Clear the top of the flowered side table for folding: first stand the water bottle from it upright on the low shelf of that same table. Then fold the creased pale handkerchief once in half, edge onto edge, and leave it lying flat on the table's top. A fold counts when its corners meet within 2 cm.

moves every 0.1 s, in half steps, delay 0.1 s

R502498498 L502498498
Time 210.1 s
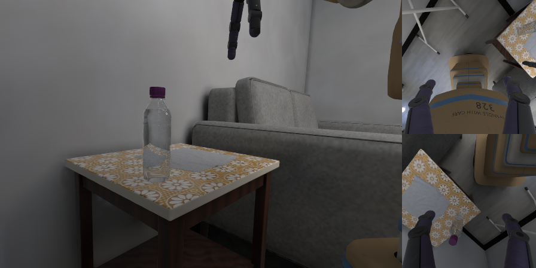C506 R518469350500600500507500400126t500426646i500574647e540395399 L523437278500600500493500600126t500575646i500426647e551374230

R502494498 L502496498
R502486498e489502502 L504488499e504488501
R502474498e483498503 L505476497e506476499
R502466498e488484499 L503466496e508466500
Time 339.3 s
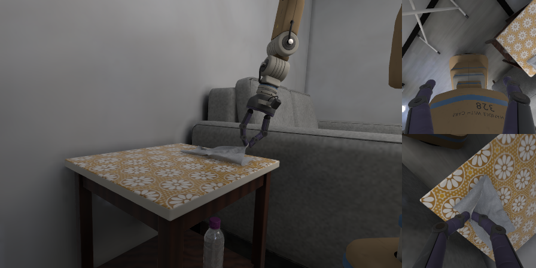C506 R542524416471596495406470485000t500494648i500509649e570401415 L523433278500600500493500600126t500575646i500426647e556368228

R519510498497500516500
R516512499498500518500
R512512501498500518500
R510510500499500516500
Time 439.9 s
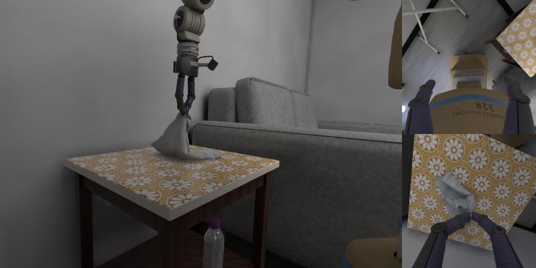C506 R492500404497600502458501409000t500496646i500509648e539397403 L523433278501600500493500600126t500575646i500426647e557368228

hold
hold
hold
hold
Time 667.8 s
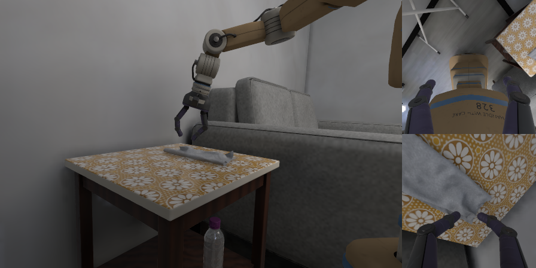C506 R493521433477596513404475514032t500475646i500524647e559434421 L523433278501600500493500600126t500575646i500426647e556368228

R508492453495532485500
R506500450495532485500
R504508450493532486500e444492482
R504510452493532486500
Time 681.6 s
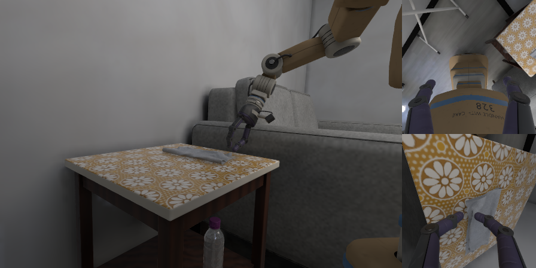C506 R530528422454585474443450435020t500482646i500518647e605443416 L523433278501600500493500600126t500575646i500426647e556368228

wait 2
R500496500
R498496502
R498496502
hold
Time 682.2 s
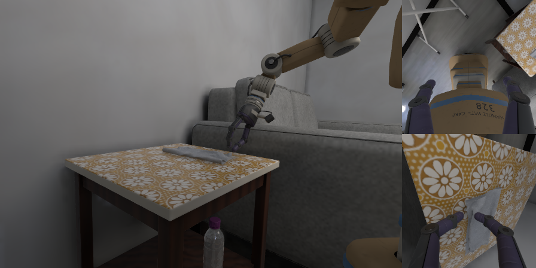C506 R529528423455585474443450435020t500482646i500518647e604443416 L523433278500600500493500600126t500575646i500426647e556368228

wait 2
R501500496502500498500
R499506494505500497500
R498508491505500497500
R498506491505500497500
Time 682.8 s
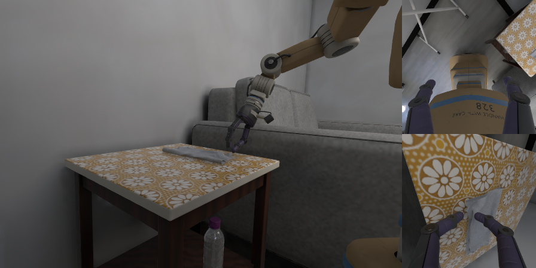C506 R529530422456586475442452434020t500482646i500518647e603443416 L523433278500600500493500600126t500575646i500426647e556368228

R498504491505500497500
R496502491
R494500491
R494498491
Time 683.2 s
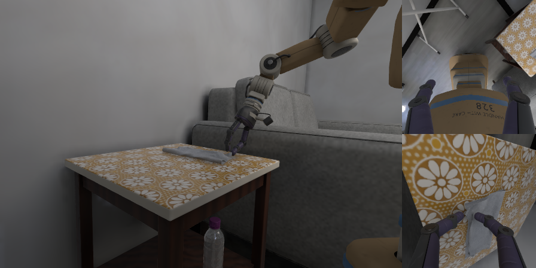C506 R528531421457588477442454433020t500482646i500518647e603443416 L523433278500600500493500600126t500575646i500426647e556368228

R494498489
R494496489
R495496493
hold
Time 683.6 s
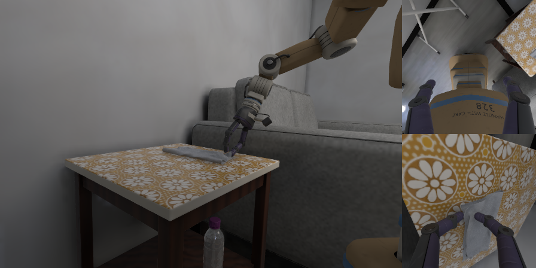C506 R527531419457588477442454433020t500482646i500518647e602444416 L523433278500600500493500600126t500575646i500426647e556368228

hold
hold
Rt500505500i500495500
hold
Rt500505500i500495500
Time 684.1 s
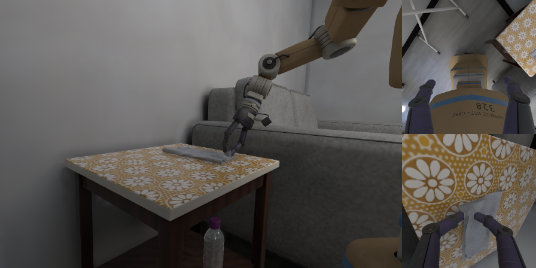C506 R526531419457588477442454433015t500484646i500516647e602444417 L523433278500600500493500600126t500575646i500426647e556368228

Rt500505500i500495500
Rt500505500i500495500
Rt500505500i500495500
Rt500505500i500495500
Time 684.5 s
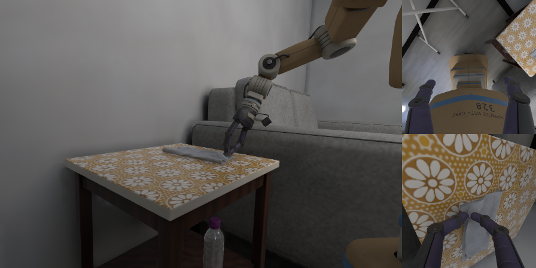C506 R527531419457588477442454433003t500491646i500510647e602444417 L523433278500600500493500600126t500575646i500426647e556368228

Rt500505500i500495500
Rt500505500i500494500
R502496500t500506499i500493499
R504498501t500503499i500496498
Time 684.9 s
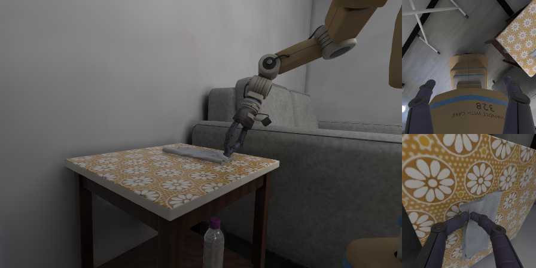C506 R527531419457588477442454433000t500493647i500508648e602444417 L523433278500600500493500600126t500575646i500426647e556368228

R504498501t500507497i500490496
Rt500510495i500484493
R502496500t500512494i500481491
R504498501
R502496502502500500500
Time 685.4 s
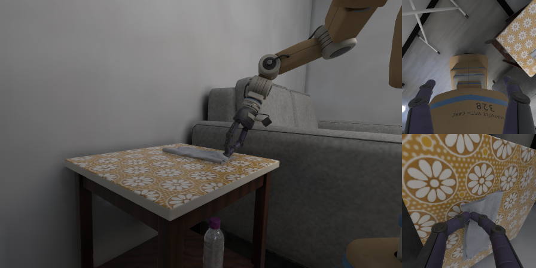C506 R527532419457588477442454433000t500495647i500509649e602444416 L523433278500600500493500600126t500575646i500426647e556368228

R504496501
hold
hold
R500498498
hold
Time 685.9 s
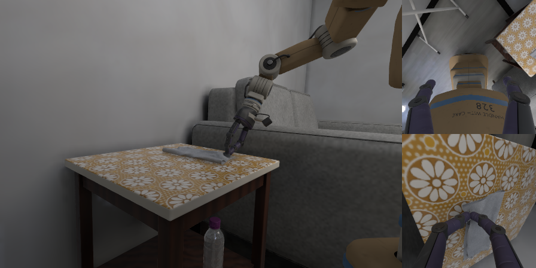C506 R527532420458588478442455433000t500495646i500509649e602443416 L523433278500600500493500600126t500575646i500426647e556368228

hold
hold
R504494499t500510496i500483492
R507492497t500509496i500484493
R509492496i500485493
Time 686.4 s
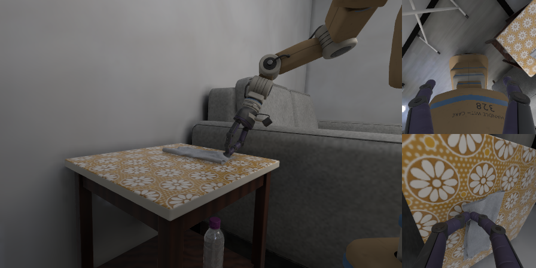C506 R528531420457588478442455433000t500495647i500509649e603443416 L523433278500600500493500600126t500575646i500426647e556368228

R509494496t500508497i500486494
R511496496
R511498494t500507497
R509498494i500486494
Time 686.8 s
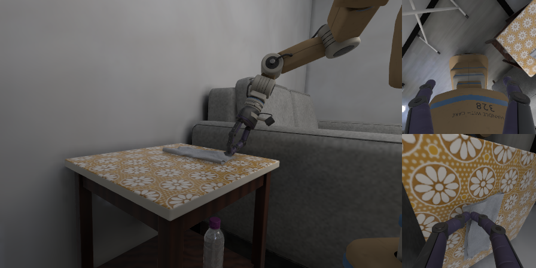C506 R530531419458588478441455433000t500495647i500509649e605443416 L523433278500600500493500600126t500575646i500426647e556368228

R509498496i500487494
R507498497
hold
hold
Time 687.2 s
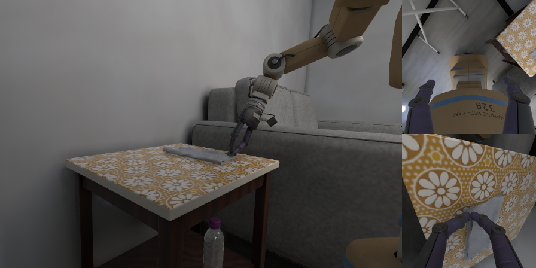C506 R531531418458588478442455433000t500495647i500509649e606443415 L523433278500600500493500600126t500575646i500426647e556368228

hold
R502498498
R506498499
R508500500
R507500497498500500500
hold
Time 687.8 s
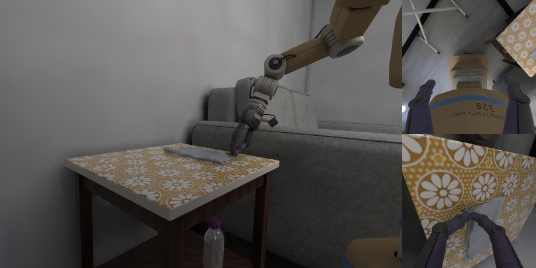C506 R532532418458588478442455433000t500495647i500509649e606443415 L523433278500600500493500600126t500575646i500426647e556368228

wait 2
Rt500505498i500489495
Rt500498499i500496497
Rt500491499i500504497
Rt500489500i500507498
R502496500t500490500i500508499
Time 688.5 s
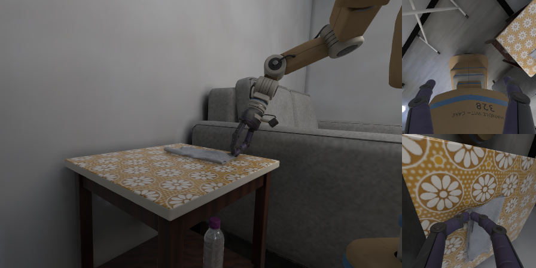C506 R532532418458588477441454433003t500490646i500510646e606443415 L523433278500600500493500600126t500575646i500426647e556368228

Rt500495500i500505500
Rt500498500
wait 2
R500496498
R500494498
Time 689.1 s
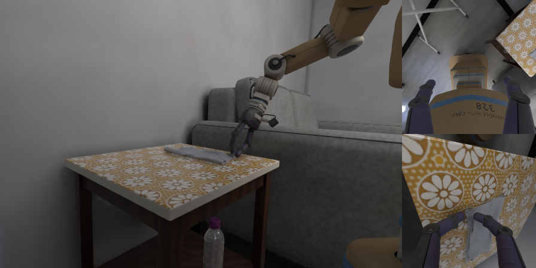C506 R532532418458588477441454433016t500484646i500516646e606443415 L523433278500600500493500600126t500575646i500426647e556368228

hold
R502494498
R502494498
R502494498
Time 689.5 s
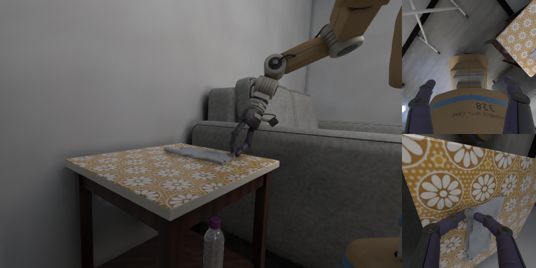C506 R532531418458588477441454433017t500483646i500516646e606443415 L523433278500600500493500600126t500575646i500426647e556368228

hold
hold
hold
R496494501510498492500
R489492502520498484500
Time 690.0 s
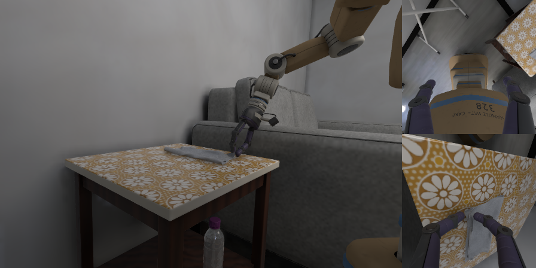C506 R532531418460589479441457432017t500483646i500516646e605442415 L523433278500600500493500600126t500575646i500426647e556368228

R486492499525498477500e455490521
R486494497526500475500
R488498498526500475500
R492500498526500475500
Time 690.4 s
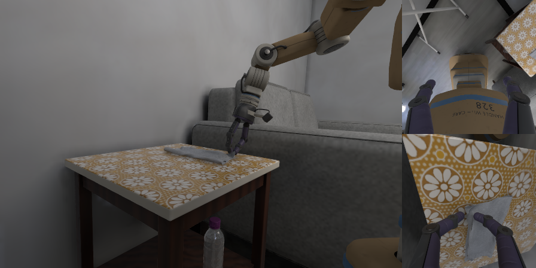C506 R529531419474596493436478426017t500483646i500516646e598440418 L523433278501600500493500600126t500575646i500426647e556368228

R496502499523498476500
R502502502520498482500
R507502504512500490500
R512500502
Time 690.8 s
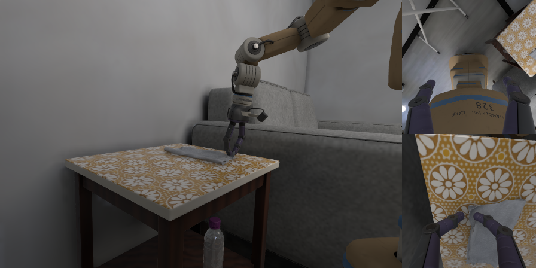C506 R529532420488599508435499424017t500483646i500516646e585438422 L523433278500600500493500600126t500575646i500426647e556368228

R516498503
R516498503
R513498505
R511498504
